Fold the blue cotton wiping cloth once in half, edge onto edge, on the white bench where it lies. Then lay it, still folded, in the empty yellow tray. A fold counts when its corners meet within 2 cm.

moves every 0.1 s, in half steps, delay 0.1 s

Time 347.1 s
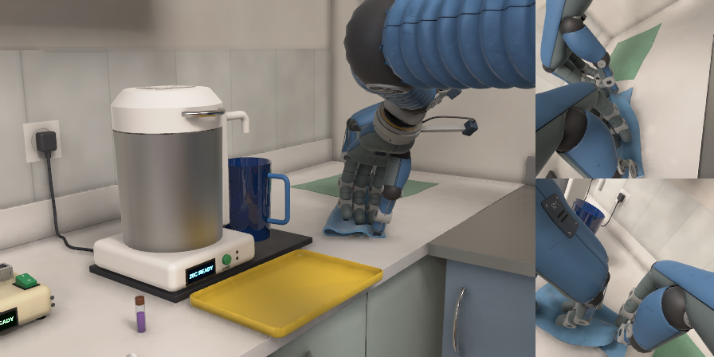C512 R555574578489599505402489517000t527565698i537589700m507585700r478581694e633435505 L552587543484599500514502401038t526457698i537393699m507393700r478393693e534498406

L500502496500500500500
L499502495
Lt500501500
hold
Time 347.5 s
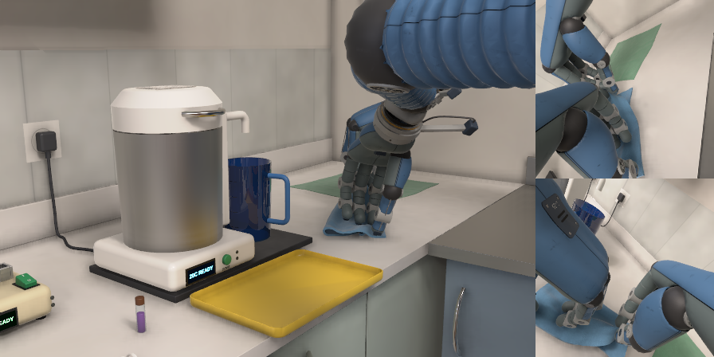C512 R555573578489599505402489517000t527565698i537589700m507585700r478581694e633435505 L552587543484599500514503401038t526457698i537394700m507393700r478393693e534498406

Li501500500
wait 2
Lt500495500i500505500m500505500r500504500
hold
Lt500495500i500506500m500505500r500504500
Lt500495500i500507500m500505500r500504500
Lt500496500i500507500m500505500r500504500
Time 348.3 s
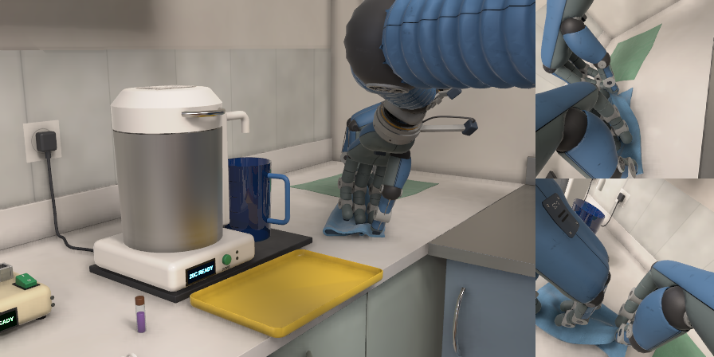C512 R555574578489599505402489517000t527565698i537589700m507585700r478581694e633435505 L552587543484599500514503401028t526452698i537398700m507399700r478397693e534498406

Lt500496500i500502499m500506500r500504500
L500504493t500495500m500506500r500504500
Lm500506500r500504500
Lt500495500m500506500r500504500
